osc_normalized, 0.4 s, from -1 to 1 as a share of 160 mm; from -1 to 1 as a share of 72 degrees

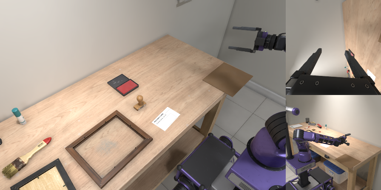R 409 -279 263, 95 26 -17, -24 30 -92, 80. Camera 67 650 780, 50 -48 -72, -69 -72 0

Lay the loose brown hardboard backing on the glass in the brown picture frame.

[-0.179, 0.084, -0.298, -0.275, 0.150, 0.122, -1.00]
